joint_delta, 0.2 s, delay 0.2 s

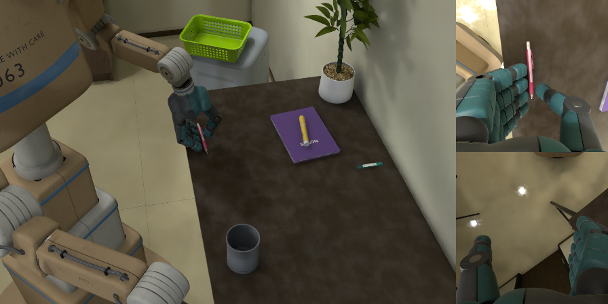R joints 51 13 51 14 -100 -84, 661 -241 172, 0 0 -100, 0 100 0, 156, tips 0 -96 181, 43 93 184, 14 93 184, -14 93 184, -43 93 184. L joints -26 22 125 12 -90 -129, 252 389 49, 14 15 -98, 68 71 21, 15, tips 0 21 180, 43 -19 184, 14 -19 184, -14 -19 184, -43 -19 184. Torso joints 607. Camera 980 -506 1155, -40 57 -72, 82 57 -1

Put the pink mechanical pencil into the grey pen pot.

R499500502500499500500 L549578440644467551501t500501500i500500500m500500500r500500500l500500500
